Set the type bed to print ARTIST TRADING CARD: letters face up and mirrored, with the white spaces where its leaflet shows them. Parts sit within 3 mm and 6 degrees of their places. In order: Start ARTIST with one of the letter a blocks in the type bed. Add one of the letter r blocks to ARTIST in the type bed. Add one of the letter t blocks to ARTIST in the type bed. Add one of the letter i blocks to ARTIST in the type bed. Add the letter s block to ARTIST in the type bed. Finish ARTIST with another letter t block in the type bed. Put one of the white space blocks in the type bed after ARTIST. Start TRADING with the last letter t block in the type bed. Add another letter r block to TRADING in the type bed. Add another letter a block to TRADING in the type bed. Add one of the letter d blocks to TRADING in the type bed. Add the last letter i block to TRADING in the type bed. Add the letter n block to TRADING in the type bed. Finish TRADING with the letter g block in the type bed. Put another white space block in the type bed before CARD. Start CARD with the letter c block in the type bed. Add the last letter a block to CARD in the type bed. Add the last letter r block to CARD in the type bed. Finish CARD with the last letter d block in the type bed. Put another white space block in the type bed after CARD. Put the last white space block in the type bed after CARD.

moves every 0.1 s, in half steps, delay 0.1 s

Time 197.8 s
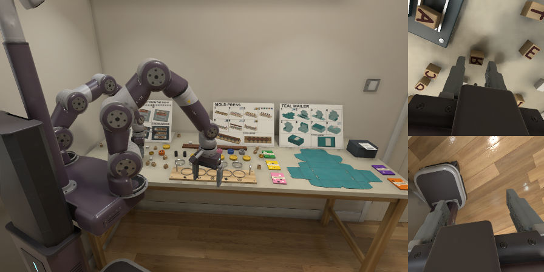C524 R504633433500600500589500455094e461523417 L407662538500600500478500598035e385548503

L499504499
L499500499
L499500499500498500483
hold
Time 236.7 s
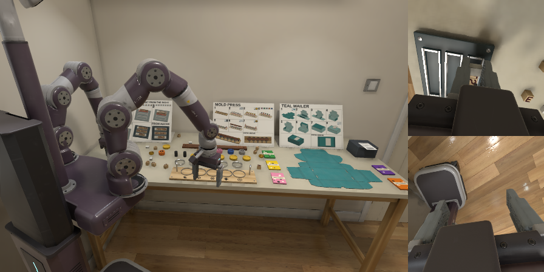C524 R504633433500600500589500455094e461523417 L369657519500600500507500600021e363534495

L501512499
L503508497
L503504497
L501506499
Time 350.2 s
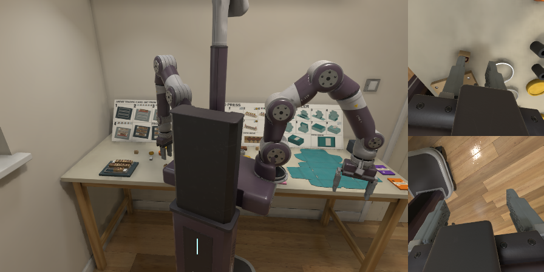C524 R640633410500600500589501455094e594524421 L448653514499600501558499582035e456527504

B489493500
hold
hold
hold
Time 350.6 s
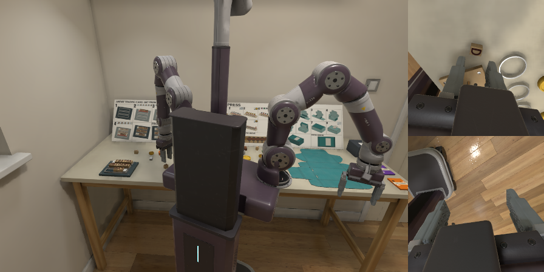C524 R640633408500600500589500455094e595524417 L449653512499600501558500582035e457527501

hold
hold
hold
hold
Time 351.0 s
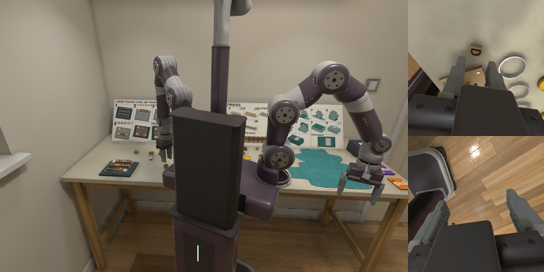C524 R640633407500600500589500455094e595524417 L449653511499600501558500582035e457527501

Re507492499 L500514500500504500500e484510521
L499528496500506500500e475524532
Re503496500 L499534496e479532525
L499534499
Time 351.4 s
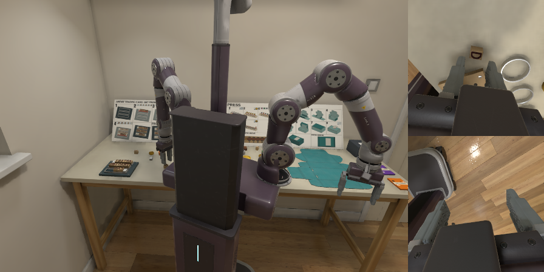C524 R640633408500600500589500455094e596523417 L449658511500600501560500580035e453532506

L499526499500500500500
L500518500
L500512500
L500506500
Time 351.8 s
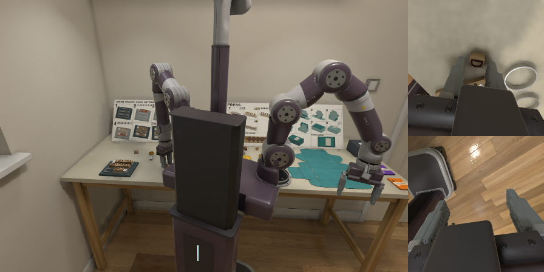C524 R640633408500600500589500455094e596523417 L448663511500600500560500580035e450536509

hold
hold
L500498500500500500483
hold
hold
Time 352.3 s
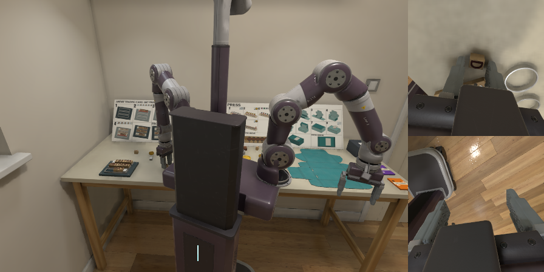C524 R640633408500600500589500455094e596523417 L448663511500600500560500580021e450536509

L500500500500500500495
L500492500
L501456499
L501424499
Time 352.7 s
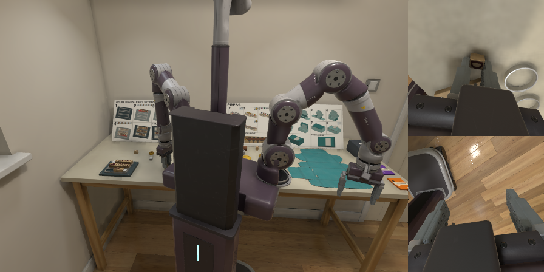C524 R640633408500600500589500455094e596523417 L448662511500600500560500580021e453532506

L501444499
L501480499
hold
hold
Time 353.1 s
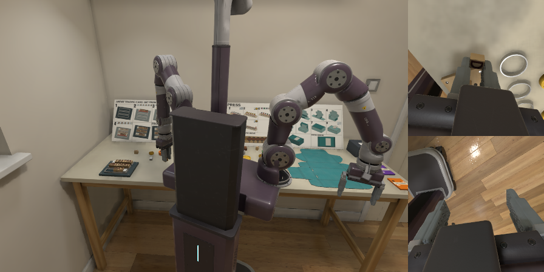C524 R640633407500600500589500455094e596523417 L449652511500600501560500580021e457526500

hold
hold
hold
L499500499
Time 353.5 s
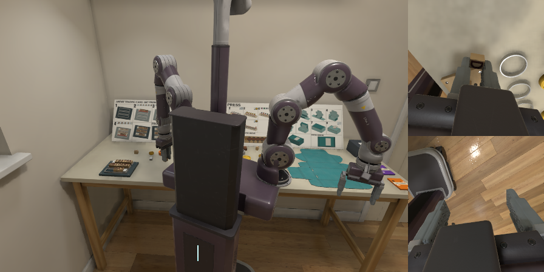C524 R640633408500600500589500455094e596523417 L449652511500600500560500580021e457526500

hold
hold
hold
L489488497500512500500
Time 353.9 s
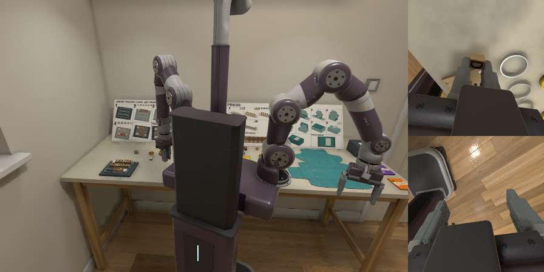C524 R640633408500600500589500455094e596523417 L448652511500600500560500580021e457526500

L473482495500526500500
Re500498500 L452488490500548500500e488498470
L431496488500568500500
L417498485499582501500
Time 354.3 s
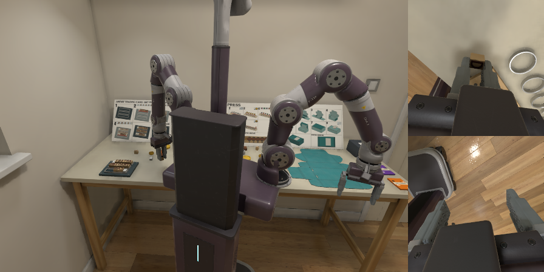C524 R640633408500600500589500455094e596523417 L438650509500600501584499554021e453526494

L410498483499590501500
L406500484500596503500
L406500484500594503500
L407500483498594504500
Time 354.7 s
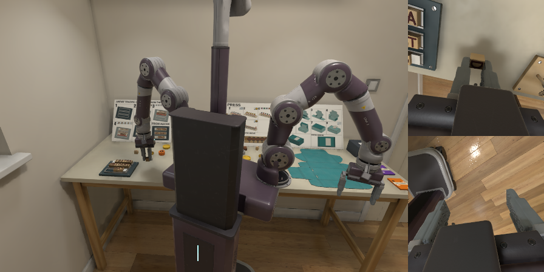C524 R640633408500600500589500455094e596523417 L418650505501600501599499486021e443529490

L407498483498594504500
L407498483500594503500
L406500484499594501500
L406500484500594503500
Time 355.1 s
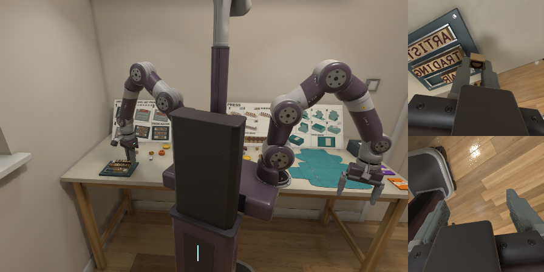C524 R640633407500600500589500455094e596523417 L398650501500600500565500424021e433534486

L409502484500592503500
L417510485500584503500
L428518488500574503500
L449516493500552503500
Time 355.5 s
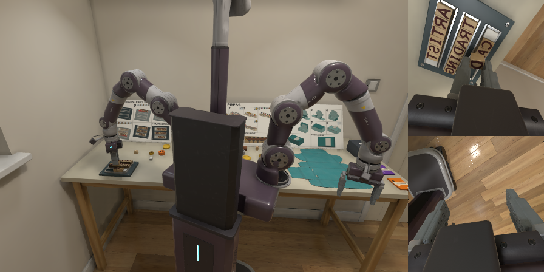C524 R640633407500600500589500455094e596523417 L379652498500600500507500400021e424542484

L470510495500530503500
L487504498499514501500
hold
hold
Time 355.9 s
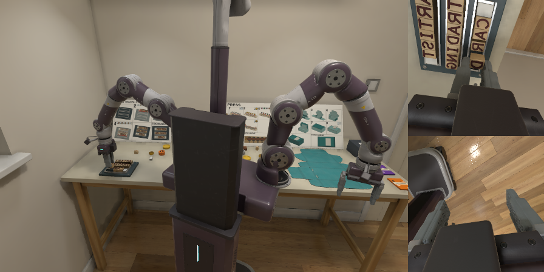C524 R640633408500600500589500455094e596523417 L375653497500600499493499400021e421545484

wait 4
L503498500
hold
hold
Re510492499 L501512501e489502502
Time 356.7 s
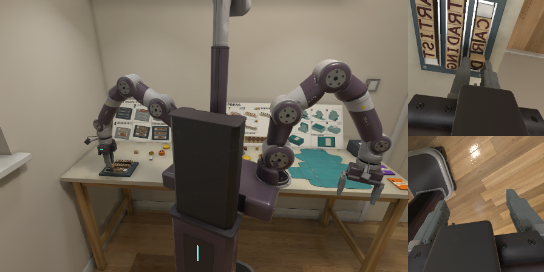C524 R640633408500600500589500455094e596523417 L376653497499600499493499400021e422545484

L501526501501498501500
L503528500501498501500
L504522499
L506512500
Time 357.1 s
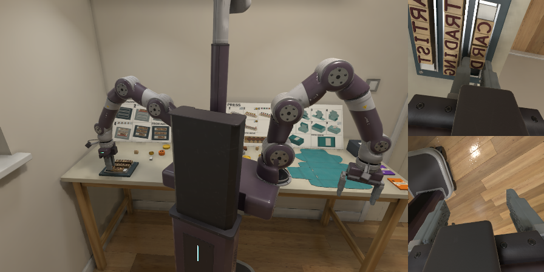C524 R640633408500600500589500455094e597522417 L376659497499600500494500400021e419548485

L508508500
hold
hold
hold
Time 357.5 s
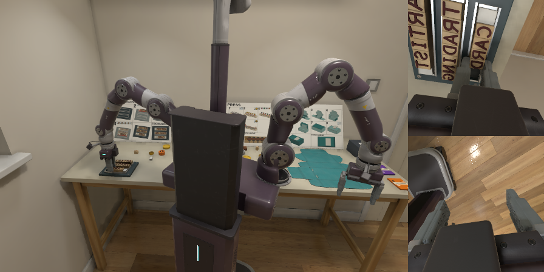C524 R640633408500600500589500455094e597522417 L377660497499600500493500400021e419548485

hold
L501498501500500500514
L501498501500500500504
L503488500
L501470499
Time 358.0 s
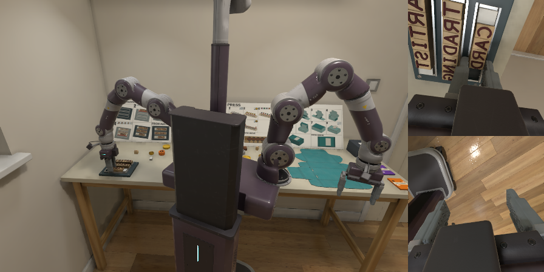C524 R640633408500600500589500455094e597522417 L377659497499600500493500400025e419547485

L507462504500496500500
L518468516500492500500
L536480535500484500500
L556492554500472500500
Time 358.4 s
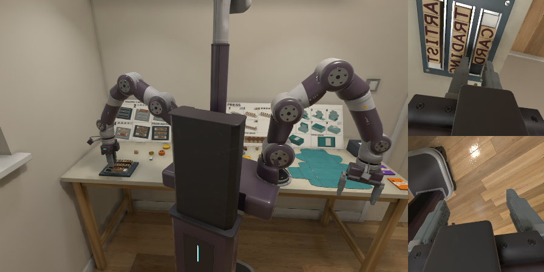C524 R640633407500600500589500455094e597522417 L381653501499600500500500400025e424542487

L573498569500462500510
L585498579501458499500
L589498584501456499500
L591500585500454497500
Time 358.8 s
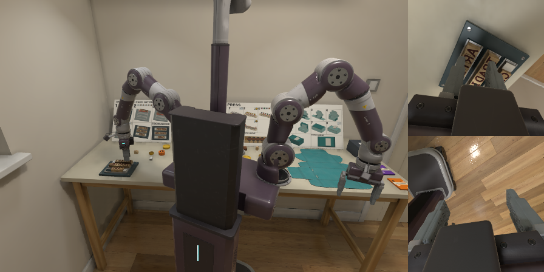C524 R640633408500600500589500455094e597522417 L398653518498600500531501405035e433538497

L589500584500454497500
L591500585501454499500
L591498585501454499500
L591500585501454499500
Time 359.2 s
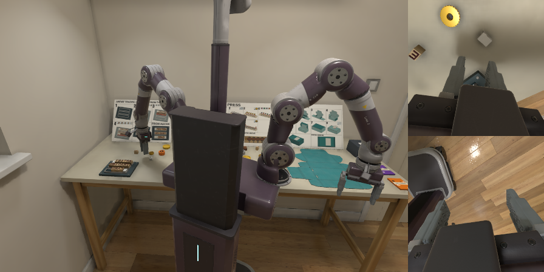C524 R640633408500600500589500455094e597522417 L418653537498600500562501422035e444537509

L591500585501456499500
L591500585501456499500
L591498585501454499500
L588498585503454497500
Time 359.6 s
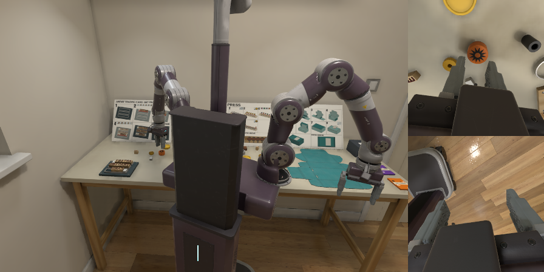C524 R640633408500600500589500455094e597522417 L438653556498600499585501448035e457539519

L588500585503456497500
L589500586501456499500
L589500584501454499500
L591500585503454497500
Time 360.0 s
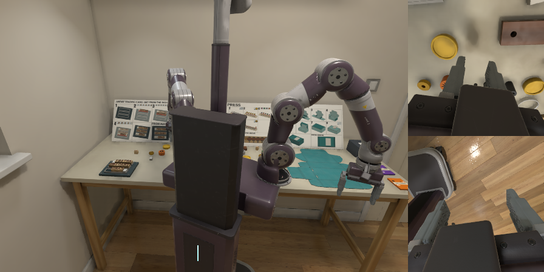C524 R640633408500600500589500455094e597522417 L457653574498600499598501480035e469545528

L585504582503458497500
L575514572501462499500
L559518557501468499500
L536516535501480499500
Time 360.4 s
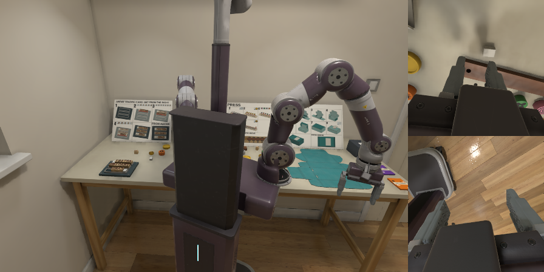C524 R640633408500600500589500455094e597522417 L474656590499600499600501509035e478555536

L519510518503490500500
hold
L500500500501500499500
hold
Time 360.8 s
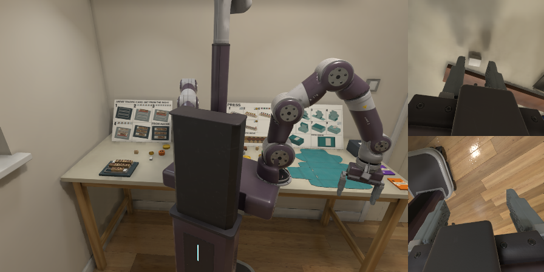C524 R640633408500600500589500455094e597522417 L476657593499600500599501514035e480557537

hold
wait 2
L497498497
hold
hold
